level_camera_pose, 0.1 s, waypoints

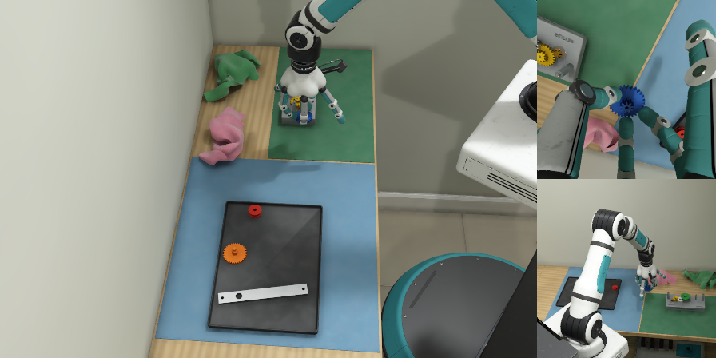R 53 1161 1153, 0 100 -1, -58 -1 -82, 28, tips 0 -23 147, 93 -30 144, 13 19 147, -13 17 147, -99 -33 140. Camera 1307, -2 78 63, 100 3 0
R513790538500600499442499418028t500500500i500500500m500500500r500500500l500500500

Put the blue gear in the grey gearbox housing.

R513790544500600500446500416014t500512494m494491495r506493496
